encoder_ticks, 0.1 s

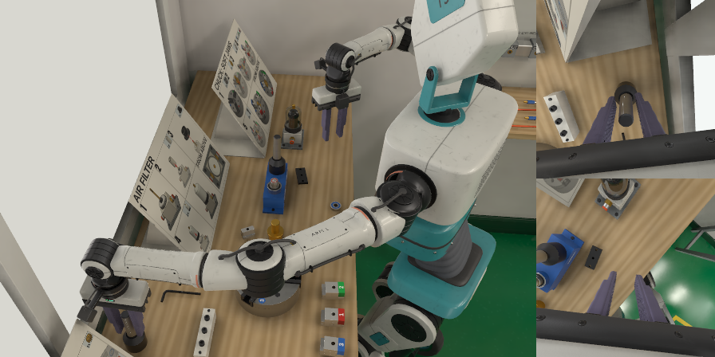R joints 94 32 -82 113 -82 98 -67, 383 -98 143, 0 0 -100, -52 -86 0, 35. L joints 99 70 -107 44 -82 87 -89, 435 673 75, 0 0 -100, 89 46 0, 36. Torso joints 359. Base. Camera -162 948 1105, 43 -57 -70, -81 -59 -1
3120,2411,1116,3335,1110,3166,1287,35,3176,2840,836,2552,1116,3037,1039,36,359,0,0,2048

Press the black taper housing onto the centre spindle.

3120,2411,1116,3335,1110,3166,1287,35,3166,2847,835,2569,1113,3020,1056,36,359,0,0,2048
